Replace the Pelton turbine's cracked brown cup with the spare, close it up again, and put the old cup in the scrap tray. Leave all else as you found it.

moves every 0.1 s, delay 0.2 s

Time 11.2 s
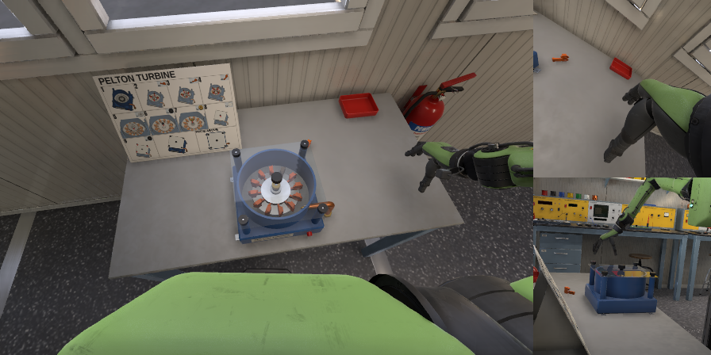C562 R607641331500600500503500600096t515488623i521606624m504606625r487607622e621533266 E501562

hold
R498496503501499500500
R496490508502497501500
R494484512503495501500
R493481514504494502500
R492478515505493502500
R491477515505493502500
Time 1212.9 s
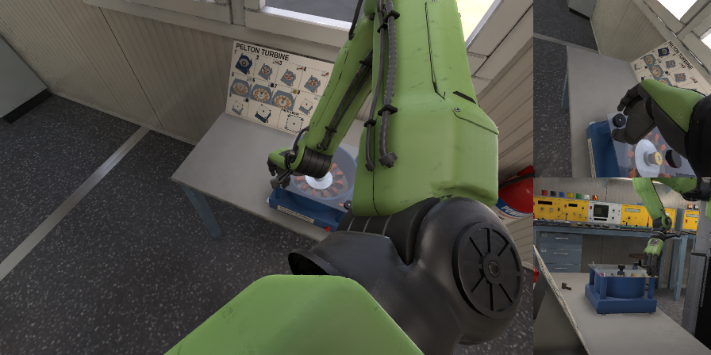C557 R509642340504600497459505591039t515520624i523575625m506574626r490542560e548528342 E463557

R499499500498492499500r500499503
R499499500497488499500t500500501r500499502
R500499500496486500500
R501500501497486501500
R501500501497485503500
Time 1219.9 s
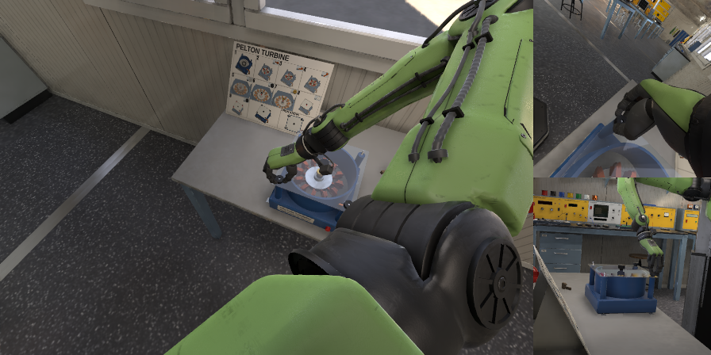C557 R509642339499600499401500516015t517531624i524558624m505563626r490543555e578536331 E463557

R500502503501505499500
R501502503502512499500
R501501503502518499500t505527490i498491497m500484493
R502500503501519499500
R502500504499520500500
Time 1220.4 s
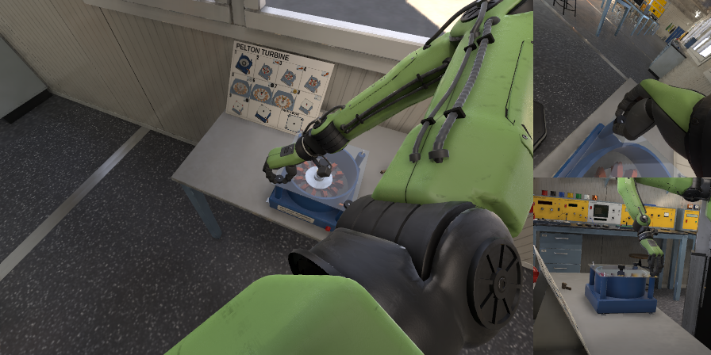C557 R509642339500600500404500526015t516530624i524558624m505563626r490543555e580537330 E463557

R502500505497520500500
R503499506496519499500t499522491m499480491
R503500506496519498500
R502500506497515498500t498520492m499478490
Rt496515493m498482492
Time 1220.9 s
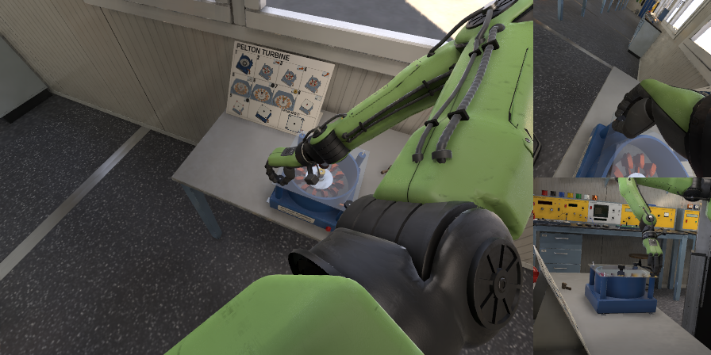C557 R509641339500600495417503556008t522538622i524557624m507566627r490543555e579536331 E463557

R505502505500503499500t496517492i498492497m497480492
hold
hold
R504503505500507497500
R504503505500514495500
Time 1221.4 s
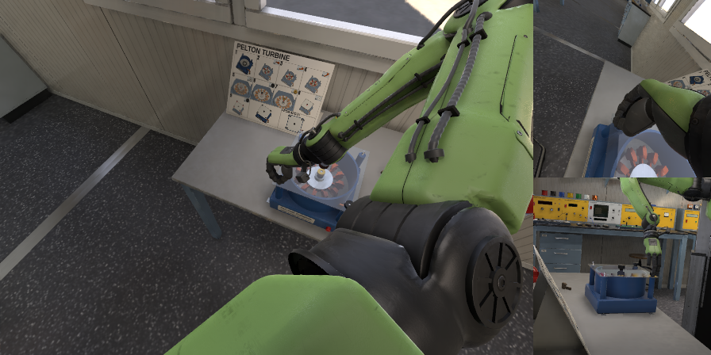C557 R509641339500600492424505564003t523542621i523555623m505565627r490543555e577535332 E463557

R503503505501517494500
R503503505502517495500t496518492i499492497
R504503505503516497500
R505503504504515498500
R506503504505515499500t498520491i499495498m500479491
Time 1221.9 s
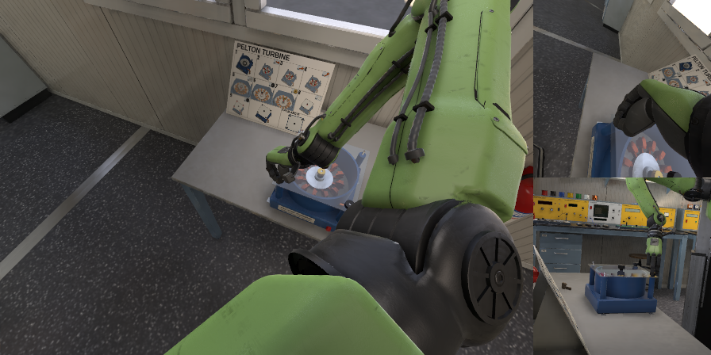C557 R509640340505600492441509580003t521541622i523553623m505565627r490543555e559528340 E463557

R506504504504513500500t497520491i498493497
R506504504503509500500
R506504504
hold
hold
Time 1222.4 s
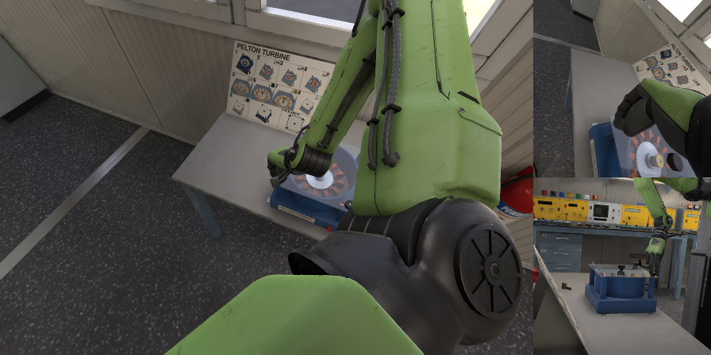C557 R509640340503600496458505591004t520540622i523552623m506566628r490543555e549528343 E463557

Rt499510496i499497499m500488496
Rt500499500i500499500m500499500
Rt500498500i500502500m500501500
Rt500497500i500503500m499503499
Rt499496500i500505500m499503499
Rt498490501i500511501m499505498r500499502
Rt495480503i501522503m500509498r500499505
